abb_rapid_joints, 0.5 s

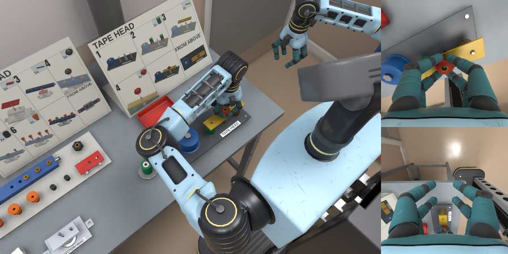R joints 85 89 -75 125 -85 98 37, 363 -353 1031, 0 0 -100, -100 1 0, 30, tips 19 -23 131, 19 23 131, -19 23 131, -19 -23 131. L joints 70 1 -77 93 70 -103 153, 374 -83 953, -1 0 -100, -41 -91 0, 4, tips 19 10 130, 19 -10 130, -19 -12 130, -19 11 131. Torso joints 717. Base. Camera 14 370 1816, 39 -32 -87, -64 -77 0
T_ROB_R: MoveAbsJ [84.6,89.0,-75.3,125.4,-84.5,97.5,37.3], vmax, fine, tool0;
T_ROB_R: g_MoveTo 30.2;
T_ROB_R: Set_thumb [18.6,-23.0,131.3];
T_ROB_R: Set_index [18.6,23.4,131.4];
T_ROB_R: Set_middle [-18.6,23.4,131.4];
T_ROB_R: Set_ring [-18.6,-23.4,131.4];
T_ROB_L: MoveAbsJ [69.8,1.5,-76.8,92.9,70.2,-102.7,152.8], vmax, fine, tool0;
T_ROB_L: g_MoveTo 4.4;
T_ROB_L: Set_thumb [18.7,10.2,130.4];
T_ROB_L: Set_index [18.6,-10.4,129.8];
T_ROB_L: Set_middle [-18.6,-11.7,130.4];
T_ROB_L: Set_ring [-18.6,11.0,130.5];
Set_torso [717.1];
Set_base [0.0,0.0,0.0];

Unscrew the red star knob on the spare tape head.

T_ROB_R: g_MoveTo 30.1;
T_ROB_R: Set_thumb [18.6,-23.2,131.3];
T_ROB_R: Set_index [18.6,23.3,131.4];
T_ROB_R: Set_middle [-18.6,23.3,131.4];
T_ROB_R: Set_ring [-18.6,-23.3,131.5];
T_ROB_L: MoveAbsJ [70.0,1.3,-76.9,92.8,70.4,-102.7,150.8], vmax, fine, tool0;
T_ROB_L: g_MoveTo 6.7;
T_ROB_L: Set_thumb [18.7,12.5,130.4];
T_ROB_L: Set_index [18.6,-12.7,130.2];
T_ROB_L: Set_middle [-18.6,-14.1,130.5];
T_ROB_L: Set_ring [-18.6,13.1,130.5];
Set_base [0.0,-0.1,0.0];
